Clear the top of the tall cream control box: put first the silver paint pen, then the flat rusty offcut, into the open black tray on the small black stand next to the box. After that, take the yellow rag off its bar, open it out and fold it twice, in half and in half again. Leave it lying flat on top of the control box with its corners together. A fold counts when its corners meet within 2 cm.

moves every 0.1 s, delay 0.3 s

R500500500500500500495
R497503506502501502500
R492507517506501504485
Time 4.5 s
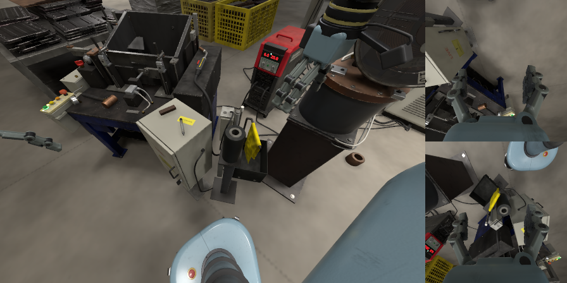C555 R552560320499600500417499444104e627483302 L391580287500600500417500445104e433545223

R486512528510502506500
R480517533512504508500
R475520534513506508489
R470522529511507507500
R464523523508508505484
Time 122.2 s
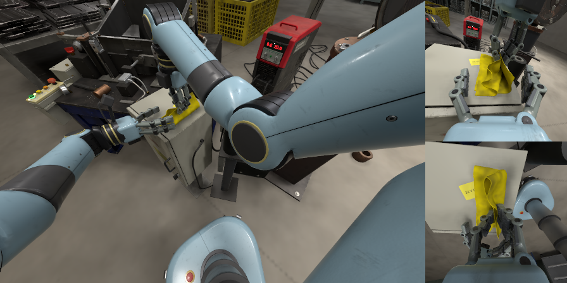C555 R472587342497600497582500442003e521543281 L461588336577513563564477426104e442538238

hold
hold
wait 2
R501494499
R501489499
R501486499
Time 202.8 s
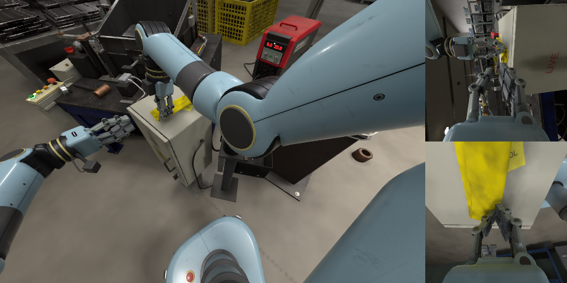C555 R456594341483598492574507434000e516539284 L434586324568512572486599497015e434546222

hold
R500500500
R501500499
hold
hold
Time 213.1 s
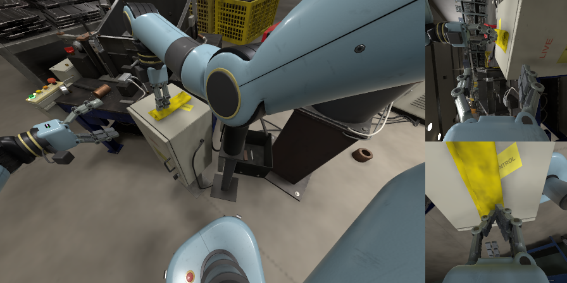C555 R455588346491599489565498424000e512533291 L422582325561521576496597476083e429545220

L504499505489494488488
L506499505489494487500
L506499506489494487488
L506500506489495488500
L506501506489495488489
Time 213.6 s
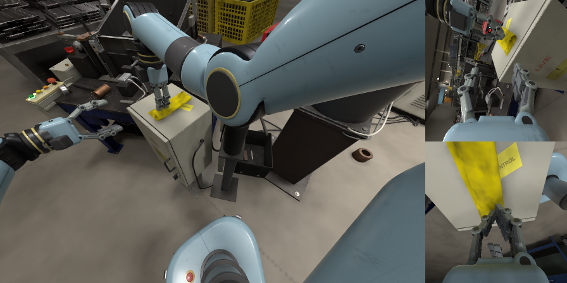C555 R455588346491599489565498424000e512532291 L424582328558523578522588457063e433546220

L506501506489495488500
L506500507490496489489
L507500507490496489500
L507502507489496488489
L508502508489495488500
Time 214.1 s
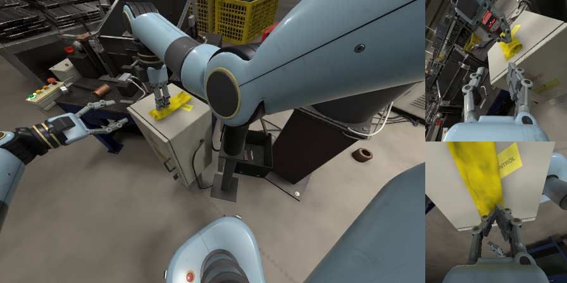C555 R455588346491599489565498424000e512533291 L427582332557526578544570444039e435546222

L508502509489495488490
L509503509488495487500
L509503510488495487490
L510504511488495488500
L510504511489495488493
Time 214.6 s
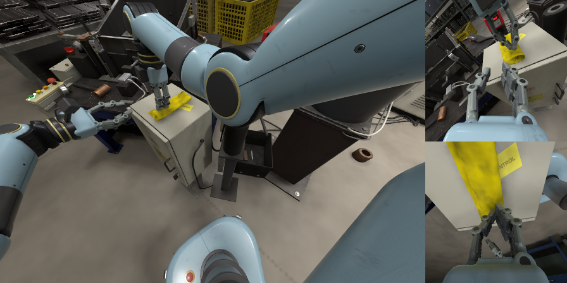C555 R455588346491599489565498424000e512533291 L431583336557529577562547437023e437544226

L510506511489494488500
L511506512489494488491
L510505511489495489500
L509505510490495490500
L507504507493496493500
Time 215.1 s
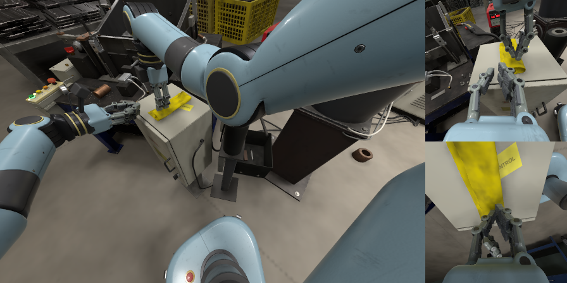C555 R455588346491599489565498424000e512533291 L436586342556532576576516437002e439541233

L504503504496498496500
L502500502498499498500
hold
hold
hold
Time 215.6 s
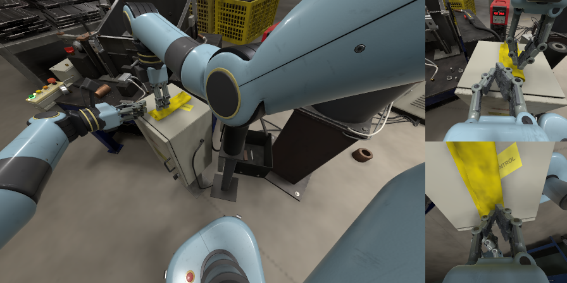C555 R455588346491599489565498424000e512532291 L440588346556534576580500440000e439538236

hold
L501501500
L502502501500500501500
L503503502
L503503502
L502502501
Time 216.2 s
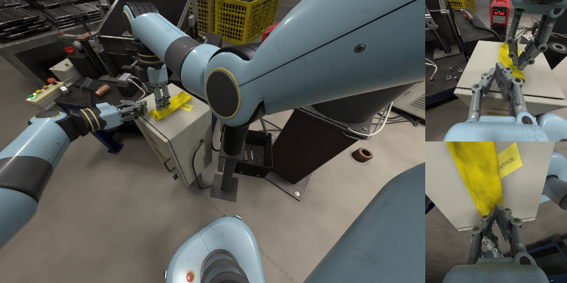C555 R455588346491599489565498424000e512532291 L440589346556534576580500440000e439538237

L500502500
L500503500
L500503500
L500502500
L500502500
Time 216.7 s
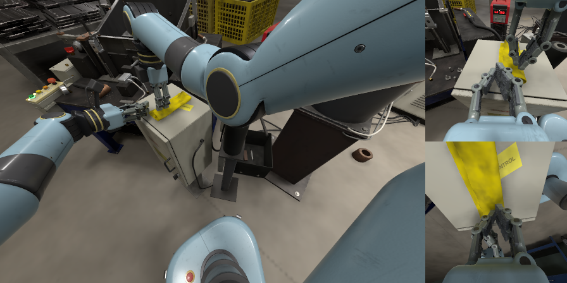C555 R455588346491599489565498424000e512533291 L441591347556534576580500440000e439537238

L500503499
L500503499
L500499500
hold
L501500500
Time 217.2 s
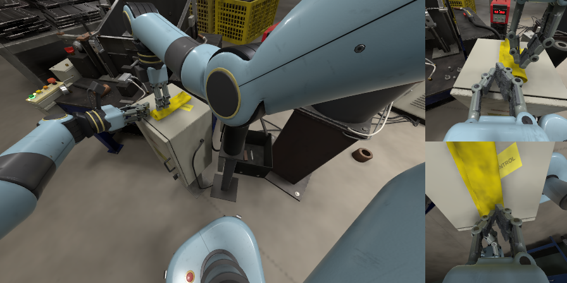C555 R455588346491599489565498424000e512533292 L441592347556534576580500440000e438536239

hold
hold
hold
R500504500 L500500499
R500508500
R501509500
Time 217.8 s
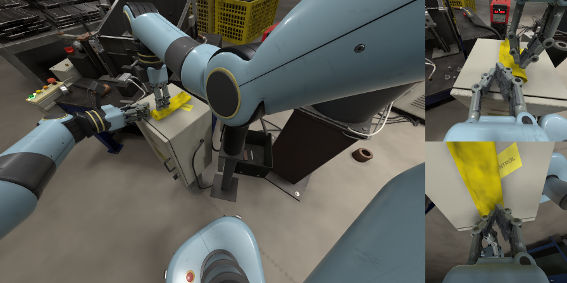C555 R455588346491599489565498424000e512532291 L441591347556534576580500440000e438536239

R500506499 L501501500500500499500
R499504499 L501501499
R498502499 L501500498
R498500498 L502501497
R498499497 L503501497
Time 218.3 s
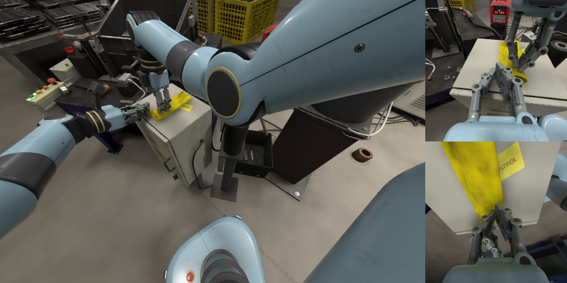C555 R455592346491599489565498424000e512532292 L441592347556534576580500441000e438536239

R498500497 L504500497
R498500498 L503500498
L502501499
L501501499
R500500499
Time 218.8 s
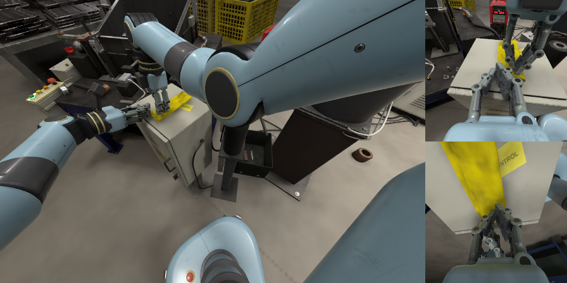C555 R454592345491599489565498424000e511532291 L442592346556534576580500441000e440538237

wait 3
R500501500
R499503500
R498504500
R498504500
R499504500
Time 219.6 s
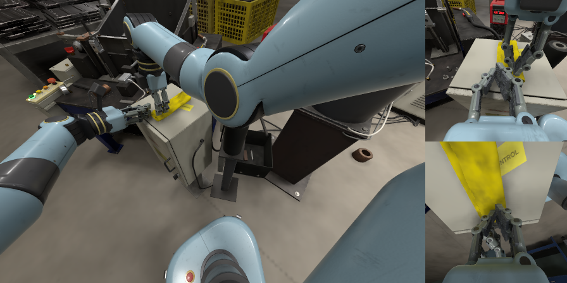C555 R453593344491599489565498424000e511532291 L442592346556534576580500441000e440538237

R499504500
hold
R500503500
hold
hold
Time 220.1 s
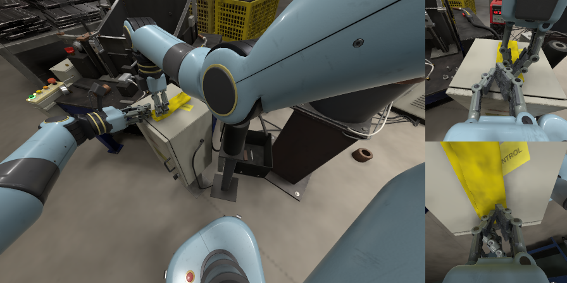C555 R452594345491599489565498424000e510531292 L442592346556534576580500441000e440538237

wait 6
R500500499500500501500
R500496499 L500500500499499501500
R501491500501500500500 L499498499
R502487501501500500510 L497495498500500501510
R504484503501500500508 L495492495501500500508
R505483505501500499521 L493490493501500500521
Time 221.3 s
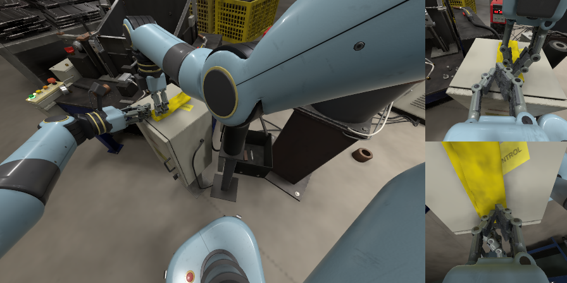C555 R453592344491599490565498424000e511532291 L442591345555535576581500441000e441539236

R506485505501500498500 L492491491
R507487506502500498529 L492492490501501499532
R508488506 L492494488
R508488506501500499521 L492493488501501499530
R507488506501500499500 L493494489502501499500
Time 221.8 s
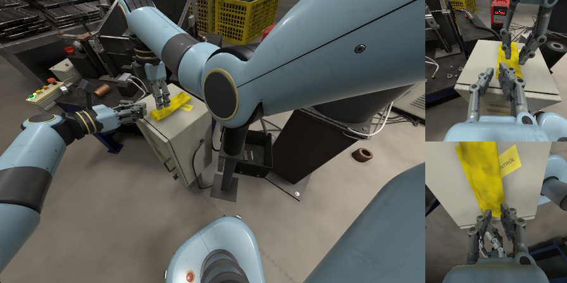C555 R455584347493599493565499424033e511532291 L438587342556534576581500441024e441542231

R507488507501500498526 L492494489502500499522
R507489507501500498500 L492494489501500499500
R507488506502500499527 L492494489501501499528
R507488506502500499500 L492493489502501499500
R508488506501500499527 L492494488502500499525
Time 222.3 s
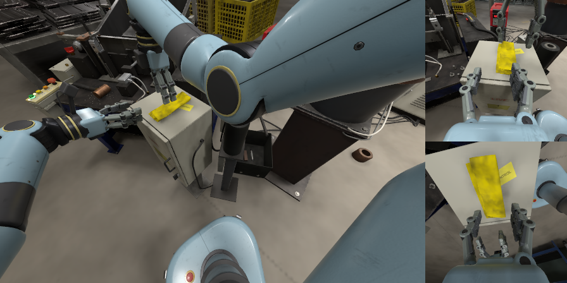C555 R459578350495600494565499424071e512532293 L434584335557531576580500440071e440546225

R507488506501500499500 L493494488501500499500
R507489506501500499500 L493494490501501499500
R505493504501500499500 L495496494
hold
hold
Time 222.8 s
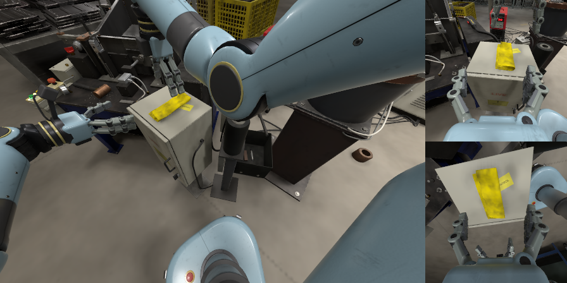C555 R464571354497600498565500424104e513532294 L429581329558528576580500439104e438547220

hold
hold
hold
hold
hold
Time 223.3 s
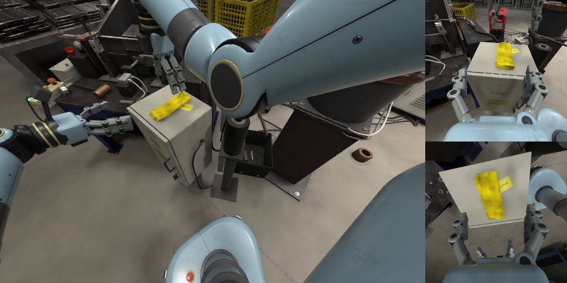C555 R464571354497600498565500424104e513532295 L429580329558528576579500439104e437547220

hold
hold
hold
hold
hold
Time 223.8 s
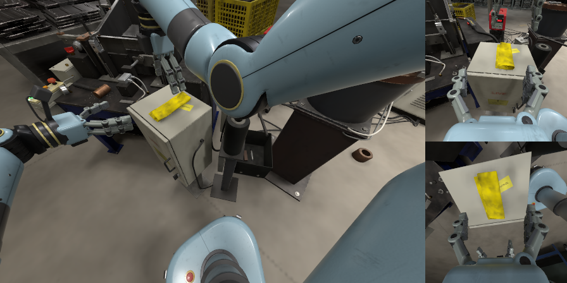C555 R464571354497600498565500424104e513532295 L429580329558528576579500439104e437547220

done
